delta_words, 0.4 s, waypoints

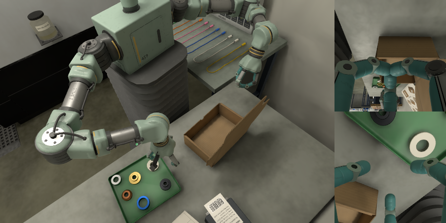R -92 770 336, 2 100 2, -65 -1 76, 64, tips 0 -40 142, 35 20 142, -35 20 142. L 254 720 640, -34 88 -33, 92 23 -33, 0, tips 0 7 132, 6 -3 133, -5 -3 133. Base. Camera 869, -9 80 59, 99 12 0

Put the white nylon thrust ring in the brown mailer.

R left 71 down 8 near 17 tipnear 2 ccw 14 tipleft 1 open 1t500500500i500500500m499500500 L left 1t500491493i487507489m514508489 B500500500
